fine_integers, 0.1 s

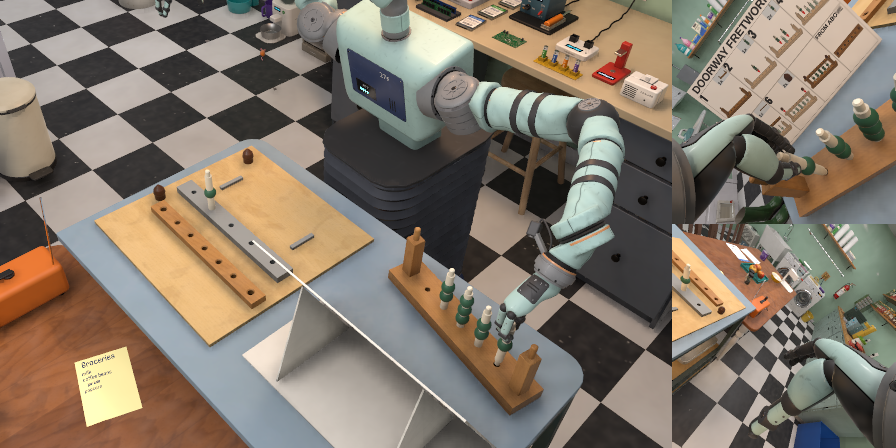R 411 -374 293, 0 0 -100, 100 0 0, 81, tips 13 -10 103, 18 89 104, 3 90 105. L 447 648 128, 0 1 -100, -100 5 1, 11, tips 13 -26 105, 18 -50 106, 3 -50 105. Base. Camera 1132 942 993, -50 -53 -69, -75 66 4
41082,-37447,29293,-22209,-22198,19,8060,1261,-1033,10330,1784,8897,10428,339,8962,10529,44659,64770,12787,21701,-22716,-110,1103,1263,-2625,10481,1778,-5005,10569,305,-4972,10472,0,0,0

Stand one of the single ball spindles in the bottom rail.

41076,-37466,29292,-22205,-22195,18,8060,1258,-1031,10331,1785,8896,10429,337,8960,10529,44661,64764,12791,21704,-22716,-116,870,1284,-2753,10459,1765,-4872,10535,303,-4976,10470,-1,2,2
